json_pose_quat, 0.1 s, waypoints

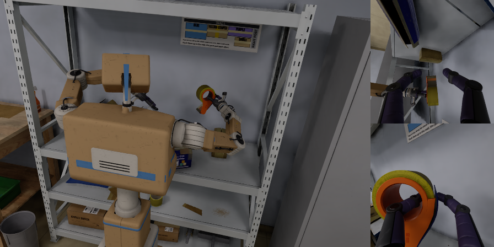R 697 -298 415, 87 48 12, 50 -85 -18, 20, tips 0 -22 145, 0 14 146. L 526 32 354, 38 -63 -68, 87 50 3, 43, tips 0 30 146, 0 -30 147. Base. Camera -930 -400 976, 89 15 -43, 20 -98 7
{"right": {"position": [0.697, -0.298, 0.415], "rotation": [0.253, -0.655, -0.108, -0.704], "gripper": 0.020, "thumb": [0.000, -0.022, 0.145], "index": [0.000, 0.014, 0.146]}, "left": {"position": [0.526, 0.032, 0.354], "rotation": [0.351, 0.463, 0.791, -0.190], "gripper": 0.043, "thumb": [0.000, 0.030, 0.146], "index": [0.000, -0.030, 0.147]}, "base": [0.000, 0.000, 0.000]}

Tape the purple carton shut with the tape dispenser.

{"right": {"position": [0.699, -0.298, 0.415], "rotation": [0.255, -0.654, -0.106, -0.704], "gripper": 0.005, "thumb": [0.000, 0.006, 0.132], "index": [0.000, -0.025, 0.121]}, "left": {"position": [0.528, 0.033, 0.354], "gripper": 0.044, "thumb": [0.000, 0.031, 0.146], "index": [0.000, -0.030, 0.146]}, "base": [-0.002, -0.001, -0.001]}
